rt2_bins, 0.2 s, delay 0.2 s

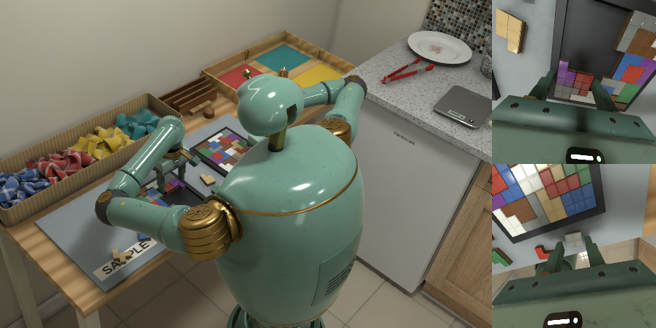R 350 -271 47, -1 0 -100, -9 -100 0, 40. L 475 10 37, 0 0 -100, 0 100 0, 70. Base. Camera -439 812 1215, 46 -59 -67, -73 -67 9

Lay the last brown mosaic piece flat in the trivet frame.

0 128 128 128 128 128 128 163 128 127 128 128 128 128 93 128 128 128
